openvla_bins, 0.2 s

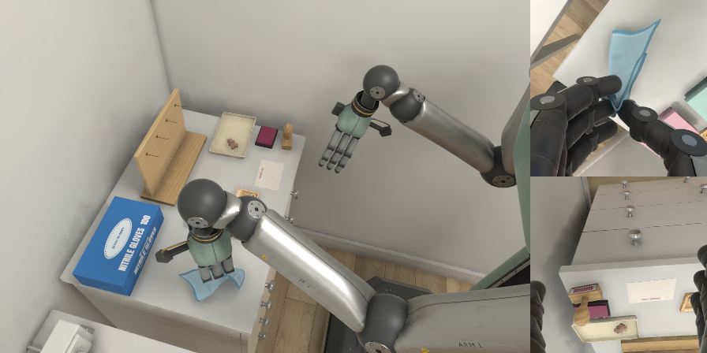R 189 -88 1044, -28 51 82, -26 78 -57, 126, tips 0 -75 145, 23 74 147, 0 74 147, -23 74 147. L -108 179 798, -4 59 81, -39 -76 53, 0, tips 0 8 144, 23 -7 146, 0 -10 146, -23 -7 146. Camera 1714, 4 -59 -81

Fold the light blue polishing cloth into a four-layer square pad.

128 128 128 128 128 128 255 128 128 128 128 128 128 128 128 128 128 128 128 125 124 126 129 117 113 1 128 128 128 128 128 128 128 128 128 128 128 128
